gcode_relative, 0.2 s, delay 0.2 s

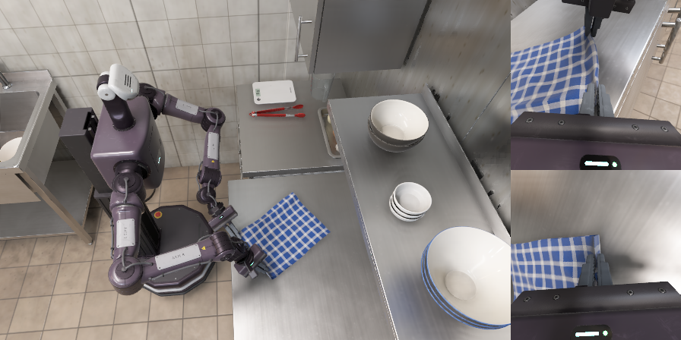R 514 -436 881, 51 -5 -86, -74 -53 -41, 4. L 421 -299 879, 53 -65 -54, -85 -43 -31, 4. Camera 463 -913 2172, 3 59 -81, 100 -8 -2

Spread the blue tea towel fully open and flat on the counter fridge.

T1 G91 G1 X-7.5 Y3.8 Z-0.2 A0.0 B0.0 C0.0 S0.0
T2 G91 G1 X-7.5 Y3.6 Z0.0 A0.0 B0.0 C0.0 S6.2
